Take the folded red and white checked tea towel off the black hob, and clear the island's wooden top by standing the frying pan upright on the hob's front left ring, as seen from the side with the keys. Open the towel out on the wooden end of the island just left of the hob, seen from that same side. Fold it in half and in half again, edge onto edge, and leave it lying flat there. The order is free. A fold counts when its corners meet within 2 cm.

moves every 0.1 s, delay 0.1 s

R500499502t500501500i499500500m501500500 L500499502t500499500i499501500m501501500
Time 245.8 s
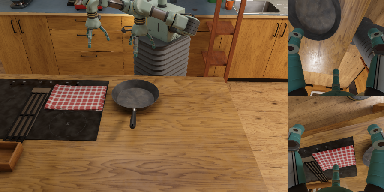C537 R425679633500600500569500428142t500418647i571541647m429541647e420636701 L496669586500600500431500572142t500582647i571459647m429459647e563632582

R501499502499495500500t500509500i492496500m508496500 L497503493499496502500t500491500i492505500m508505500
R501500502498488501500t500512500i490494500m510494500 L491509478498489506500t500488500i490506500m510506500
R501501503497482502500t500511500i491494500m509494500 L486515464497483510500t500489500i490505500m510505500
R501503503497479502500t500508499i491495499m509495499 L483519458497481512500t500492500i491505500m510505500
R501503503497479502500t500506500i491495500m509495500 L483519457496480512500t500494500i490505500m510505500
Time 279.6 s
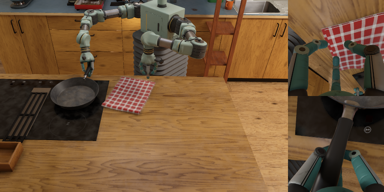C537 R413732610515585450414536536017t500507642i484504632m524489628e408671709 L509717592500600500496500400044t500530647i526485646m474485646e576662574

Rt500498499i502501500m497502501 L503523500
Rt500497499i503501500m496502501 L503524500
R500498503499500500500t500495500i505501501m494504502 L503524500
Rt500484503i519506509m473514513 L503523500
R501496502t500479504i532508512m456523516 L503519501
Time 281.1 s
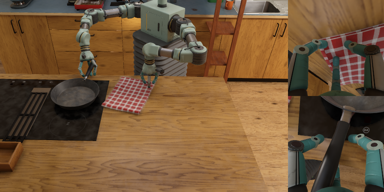C537 R413729610515585450414536535062t500461647i534520647m466520647e408670709 L510734592500600500497500400044t500530646i526485646m474486646e578672574

Lm499499501
hold
R501500501
Lt500501501
hold
Lt500502501i499500501
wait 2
Lt500496500i496502500m504502500
Lt500495500i495503500
Lt500495500m504502500
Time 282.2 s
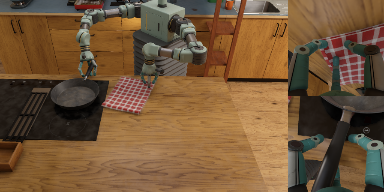C537 R414729610515585450414536535062t500461646i534520647m466520647e408670709 L510734592500600500497500400043t500529647i525485647m475486647e578672574

L501502501t500495500i495502500m504503500
L501501502t500495500i495502500m504503500
Lt500494500i495502500m505503500
L501502502t500494500i495503500m505503500
Lt500494500i495503500m505503500
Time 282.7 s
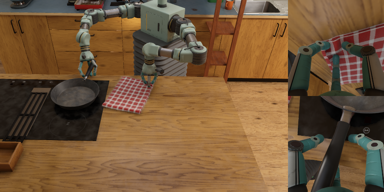C537 R414729610515585450414536535062t500461646i534520647m466520647e408670709 L510734592500600500496500400030t500523647i520488647m479488647e578672574

Lt500494500i495503500m505503500
Lt500499499i495503499m506503499
L501502502i495503500m506503500
L501501502i495503500m505503500
Lm505503500
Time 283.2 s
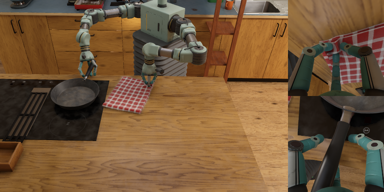C537 R413729610515585450414536535062t500461646i534520647m466520647e408670709 L510734592500600499496499400019t500519647i514492647m486492647e578672574

L501502501i495503500m506503499
Li495503500m506503499
Li495503500m506503499
Li495503500m505503500
Li499500499m506503499
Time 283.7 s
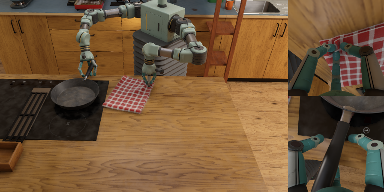C537 R414729610515585450414536535062t500461646i534520647m466520647e408670709 L510734592500600500496500400010t500520647i508496647m491496648e578672574

Lt500492497i489506493m512506493
L501502500t500480490i474514480m527514479
Lt500471482i463519465m536520464
Lt500473481i461518462m538518461
L501501501t500473482i462518463m537518463
hold
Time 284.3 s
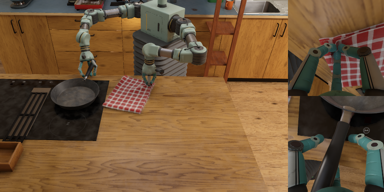C537 R414729610515585450414536535062t500461646i534520647m466520647e408670709 L510734592500600500496500400003t500513644i508500645m493500646e578672574

hold
L501502501
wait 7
L501501501
hold
L501502501
hold
hold
L501501501
hold
L501502501
hold
hold
hold
R497489503 L496490499
R494480504 L490479497
R491471505 L483469495
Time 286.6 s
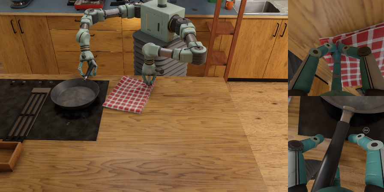C537 R413728610515585450414536535062t500461646i534520647m466520647e408670709 L510733592500600500496500400003t500513644i507500645m493500646e578672574

R490469506 L479467495
R489467507 L473469494
R489465507 L468472492
R492466507500499501500 L462476490
R497467508500497502500 L459480488
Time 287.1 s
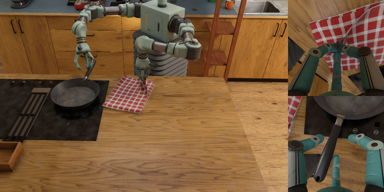C537 R408714612515585450414536535062t500461646i534520647m466520647e408663712 L499721588500600500496500400003t500513644i507500645m493500646e569665573

R505471509501494503500 L458487488
R515475511501491504500 L458493488
R525481512502488505500 L460502488
R534486513502485507500 L461510489
R539490513502483508500 L463517489
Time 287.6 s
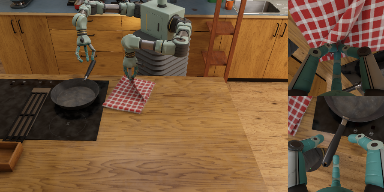C537 R413704616516587453408531526062t500461646i534520647m466520647e408655714 L480717582501600500496500400003t500513644i507500645m493500646e552661575

R542491513502482508500 L463521489
R542492513502482508500 L464523489
R541493513502483507500e506483494 L466522490
R529495509502488505500e505488495 L477514494
L489506498
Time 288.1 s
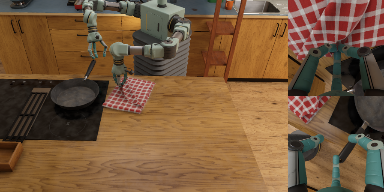C537 R430701621517590460402519501062t500461646i534520647m466520647e409649715 L464727577501600500496500400003t500513644i507500645m493500646e536666579

hold
hold
hold
hold
L495502498
R501499502 L490506495
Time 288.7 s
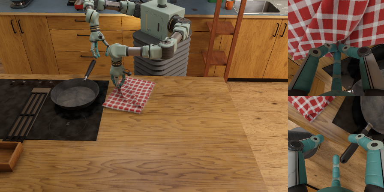C537 R432701622517591461402518498062t500461646i534520647m466520647e410647714 L463728577500600500496500400003t500513644i507500645m493500646e533667580

L486509493
L485509493
L485509494
L486508494
L491505496
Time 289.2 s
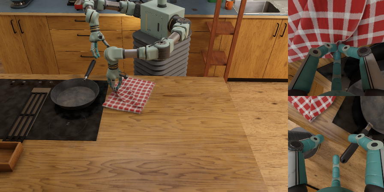C537 R432701622517591461402518499062t500461646i534520647m466520647e410647714 L457732574501600500496500400003t500513644i507500645m493500646e527669583

hold
hold
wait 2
Lt500476484i465516468m534516467
L501499501t500490493i482506485m518506485
Lt500508500i507492498m493492498
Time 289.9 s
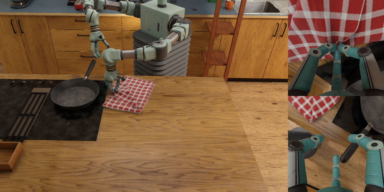C537 R432701622517591461402518499062t500461646i534520647m466520647e410647714 L454733572500600500496500400003t500513644i507500645m493500646e524670584

Lt500516502i518485501m481485501
Lt500519504i520484503m479484502
Lt500511503i516490503m484490503
Lt500503501i506497501m494497501
hold
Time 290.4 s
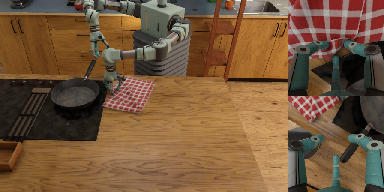C537 R432701622517591461402518499062t500461646i534520647m466520647e410647714 L454733572500600500496500400044t500531647i525485646m474485646e524670584

L501493501m501501500
L501480501
L502468501
L505462503
L511465505
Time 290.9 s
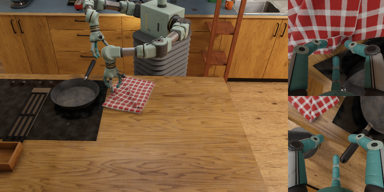C537 R432701622517591461402518499062t500461646i534520647m466520647e410647714 L454727572500600500496500400045t500530647i527485646m474485647e524667584

L517468507
L524473509
L530477511
L537482514
L544487517
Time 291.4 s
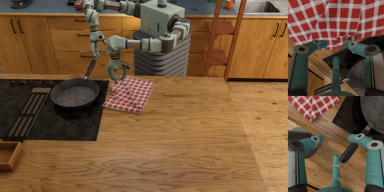C537 R432701622517591461402518499062t500461646i534520647m466520647e410647714 L463715576500600499496500400045t500530647i527485646m474485647e532659581

L549491519
L551496519
L551499519
L551502518
L551505518
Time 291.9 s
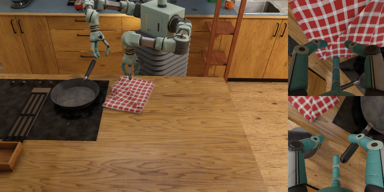C537 R432701622517591461402518499062t500461646i534520647m466520647e410647714 L484712583500600499496499400045t500530647i527485646m474485647e552658575

L550507517
L549509517
L549509517501501499500
L542508515
L526504510
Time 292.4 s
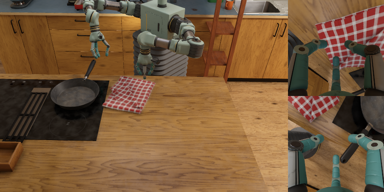C537 R432701622517591461402518498062t500461646i534520647m466520647e410647714 L506716590500600500496500400045t500530647i527485646m474485647e572661574

hold
hold
L499499501
hold
hold
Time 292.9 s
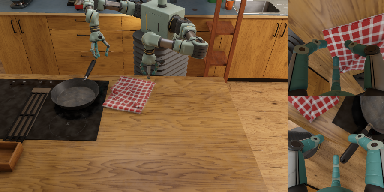C537 R432701622517591461402518499062t500461646i534520647m466520647e410647714 L510717592501600500495500400045t500530647i527485646m474485647e577663574

hold
hold
L500498501
hold
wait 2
L501511504t500497499i497502499m503502499
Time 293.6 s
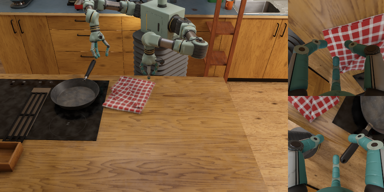C537 R432701622517591461402518499062t500461646i534520647m466520647e410647714 L510717591501600500495500400045t500530647i527485646m474485647e577663574

L501524506500501500500t500488496i486508495m514508495
L502534507500502500500t500496499i495503499m505503499
L502535506500503501500t500488496i486508494m515508494
L502530506t500505503i506497503m494496503
L502524505t500506502
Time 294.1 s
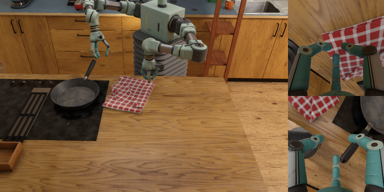C537 R432701622517591461402518499062t500461646i534520647m466520647e410647714 L510728593500600501493501400020t500520644i515491643m486492643e577668574

L501516503
L501510502
L500505501i501499500
hold
hold
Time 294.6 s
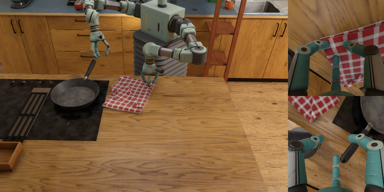C537 R432701622517591461402518499062t500461646i534520647m466520647e410647714 L511734594500600500493500400038t500527646i523487646m477487646e578672574

Lm498499500
Lt500500501i501499501
Lt500497501i497501501m503502501
Lt500496501m503502501
Lt500495500i496502500m504502500
Lt500494500i495503500m505503500
L501501502t500494500i495503500m505503500
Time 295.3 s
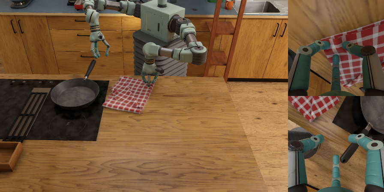C537 R432701622517591461402518499062t500461646i534520647m466520647e410647714 L511734594500600500493500400032t500523647i521488647m480488647e578672574

Lt500494500i495502500m505503500
Lt500493500i495503500m505503500
Lt500493499i495503500m505503500
L501501502t500498499i495503500m505503500
Li494503499m506503499
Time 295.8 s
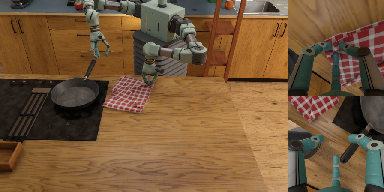C537 R432701622517591461402518499062t500461646i534520647m466520647e410647714 L511734594500600500493500400018t500516647i516491647m486492647e578672574

Li494503499m506503499
Li494503499m506503499
Li495503500m505503500
Li499500500m505503500
Lm506503499
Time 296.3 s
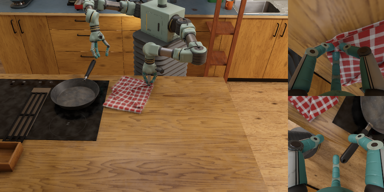C537 R432701622517591461402518499062t500461646i534520647m466520647e410647714 L511734594500600501493501400011t500517647i511494648m491495648e578672574

Lt500499499i497501498m503502498
Lt500487494i481510489m517510488
Lt500475486i468517476m530517474
Lt500470479i463520464m537520461
L501500501t500471480m536519463
Li464519465
L501501502
hold
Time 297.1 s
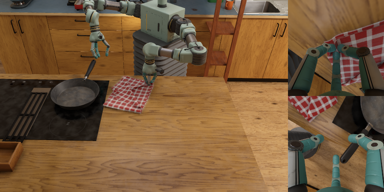C537 R432701622517591461402518499062t500461646i534520647m466520647e410647714 L511735594500600501493501400002t500512645i508497645m494498646e578672574

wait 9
L499490500
L498482498
L495475494
L494474492
L493473490
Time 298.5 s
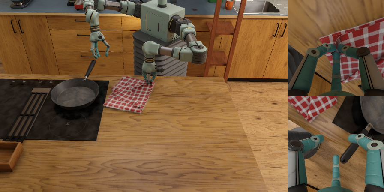C537 R432701622517591461402518499062t500461646i534520647m466520647e410647714 L510730593500600501493501400002t500512645i508497645m494498646e578670574

L493473490
L492474489
L492476489
L494483492
hold
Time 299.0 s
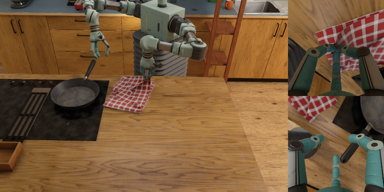C537 R432701622517591461402518499062t500461646i534520647m466520647e410647714 L507720588500600501493501400002t500512645i508497645m494498646e576664574

hold
hold
hold
Rt500506500i495497500m505497500 L497491493500502500500
R503499501500499501500i496497500m504497500 L493484485500504500500
R517502497499493503500t500509498i488493497m512493497 L490477478499505500500
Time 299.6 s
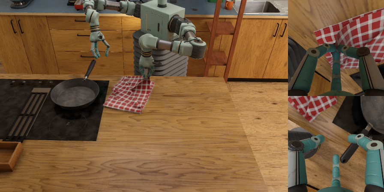C537 R432701622517591461402518499057t500464646i532519647m468518647e410647714 L505717585500600501491501400002t500512645i508497645m494498646e575663574

R533504493499486505500t500502500i498499500m502499500 L490476477499505500500
R545507490499481507500t500504501i496498501m503498501 L490476477499505500500
R549507489498480508500m501499501 L490476477500505500500
R550507489498479508500t500503499i496497499m504497499 L491477477500505500500
R550507490498479507500t500517493i479488490m521488490 L490478477499505500500
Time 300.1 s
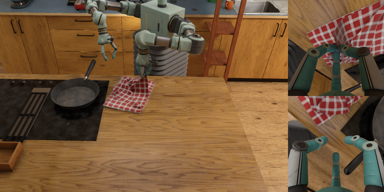C537 R447703618517592464403509477043t500471647i525515647m474515647e413646707 L501707575500600501484501401002t500512645i508497645m494498646e571656574

R549508489498480507500t500501500i499500500m501500500 L490479477499506500500
R548508488498481507500 L490481478499506500500
R549509487498481507500 L491482478499506500500
R549509486498482506500 L491483478499506500500
R549509485497483506500 L491485478500507500500
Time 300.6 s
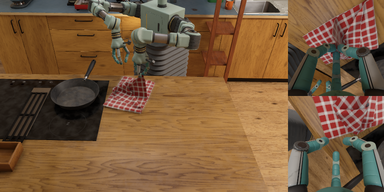C537 R469707612518593467414498449037t500473646i523514646m477513646e421645693 L497699564500600500475500403002t500512645i508497645m494498646e566650575

R549509484497484505500i501500500 L491486479500507500500
R549509483497484506500 L492488479500508500500
R549510483497485505500 L492488479499508500500
R549510483497485505500 L492489479499508500500
R549510482496485505500 L492489479499507500500
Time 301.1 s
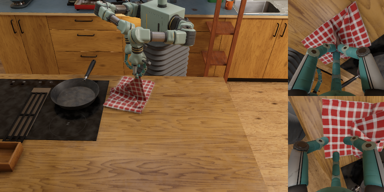C537 R490712604518593468429489430039t500472647i524514647m476514646e434646678 L493694554501600500464501407002t500512645i508497645m494498646e559646577

R549509482496485506500 L492490479499507500500
R547509483496486505500 L493490480499507500500
R533506489498490503500 L495493487
L498495495
L499498501500501500500
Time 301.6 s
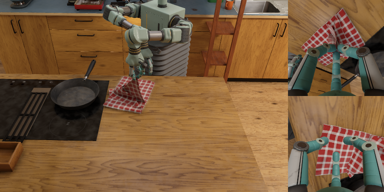C537 R509716597518593467446482418039t500472647i524514647m476514646e449648666 L490691545501600500456500410002t500512645i508497645m494498646e551643579

hold
hold
hold
hold
hold
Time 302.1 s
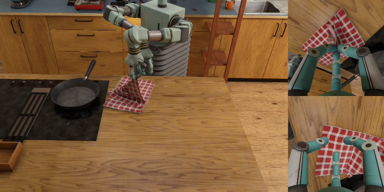C537 R509716597518593467446482418039t500472647i524514647m476514646e450648666 L490690545501600500455500411002t500512645i508497645m494498646e550643579

L501498502
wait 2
R503510499
R506522495
R509532492
R508532492
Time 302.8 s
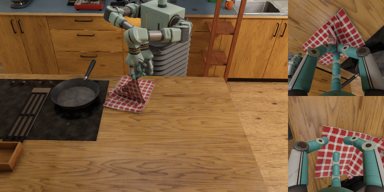C537 R510719596518593467446482418039t500472647i524514647m476514646e451650665 L490690545501600500455500411002t500512645i508497645m494498646e551643579

R506527494
R504521497
R502515499
R501510501
hold
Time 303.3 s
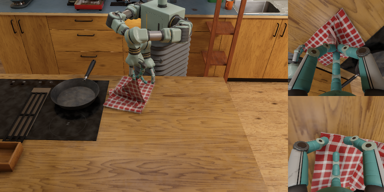C537 R512731593518593467446482418039t500472647i524514647m476514646e454658661 L490690545501600500455500411002t500512645i508497645m494498646e551643579

R500502502
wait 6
R500498502
hold
hold
R500499502
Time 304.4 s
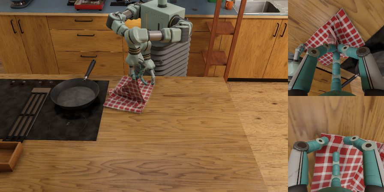C537 R512733593518593467446482418039t500472647i524514647m476514646e454659661 L490690545501600500455500411002t500512645i508497645m494498646e551643579

R500500502
R500501502
R500502502
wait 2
R500501501
Rt500498501m499500501
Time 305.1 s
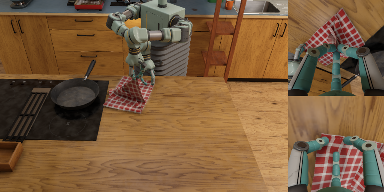C537 R512734593518593467446482418039t500473646i524514647m476514646e454660661 L490690545501600500455500411002t500512645i508497645m494498646e551643579

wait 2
Rt500504500i496498500m504497500
hold
Rt500505500i496498500m504497500
R500501502t500504500i496497500m504497500
R500501502t500504500i496497500m504497500
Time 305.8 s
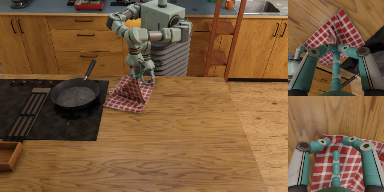C537 R512734593518593467446482418029t500478646i520512647m481512646e454660661 L490690545501600500455500411002t500512645i508497645m494498646e551643579

Rt500504500i496497500m504497500
Rt500504501i495498500m504497500
R500501501t500503501i495498500m504497500
Rt500504500i495498500m504497500
R500501501t500505500i495497500m504497500
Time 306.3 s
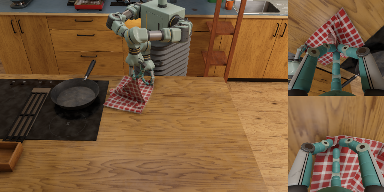C537 R512734593518593467446482418016t500485646i514508647m486508647e454660661 L490690545501600500455500411002t500512645i508497645m494498646e551643579

Ri495497500m504497500
R500501502t500504501i495497500m504497500
Rt500504501i495497500m504497500
Rt500505500i494496499m505496500
Rt500506499i495496498m505497499
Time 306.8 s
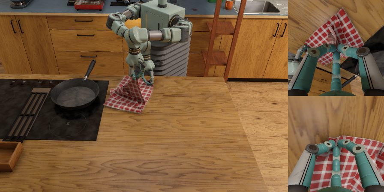C537 R512734593518593467446482418005t500490647i510507649m492505647e454660661 L490690545501600500455500411002t500512645i508497645m494498646e551643579

Rt500501499i497497498m506496499
Rt500503498i495496497m503498498
Rt500515492i479487487m518489488
Rt500527483i467480472m530482473
R500501501t500534474i460476458m538477459
Rt500533475m536476460
hold
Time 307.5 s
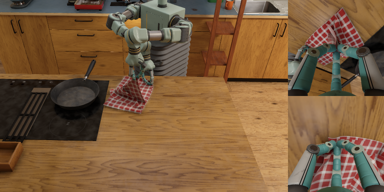C537 R512734593518593467446482418000t500492647i507506648m496506647e454660661 L490690545501600500455500411002t500512645i508497645m494498646e550643579

Ri461476459m534476462
R499496501
R497486501
R493476501
R490469500
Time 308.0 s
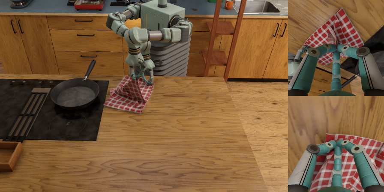C537 R511732592518593467446482418000t500492647i508505648m499507645e454660661 L490691545501600500455500411002t500512645i508497645m494498646e551643579

R487468501
R484468500
R484472500
R489481499
hold
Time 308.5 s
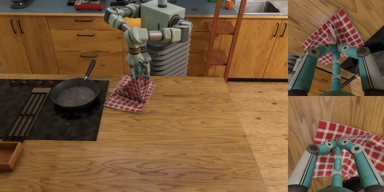C537 R505719592518593467446482418000t500492647i508505648m499507645e451652664 L490690545501600500455500411002t500512645i508497645m494498646e551643579

hold
hold
hold
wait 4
Le495511498
R500498502 Le493516496
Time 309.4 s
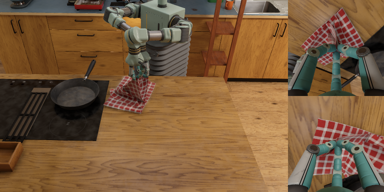C537 R505718592518593467446482418000t500492647i508505648m499507645e450651665 L490690545501600500455500411002t500512645i508497645m494498646e551643579

Le492520495
Le494518497
Le492518497
Le492517498
R498493504499500501500 L508496504499502501500
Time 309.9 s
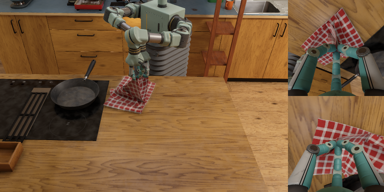C537 R505718592518593467446482418000t500492647i508505648m499507645e450650665 L490690545501600500455500411002t500512645i508497645m494498646e550649577

R494482507 L526490507497506502500
R490471510498500502500 L544483511495509503500e555496494
R489464511498500502500 L555480513494511504500
R489463512498500502500 L556480514495512504500
R488463512498500502500 L555480513495513504500
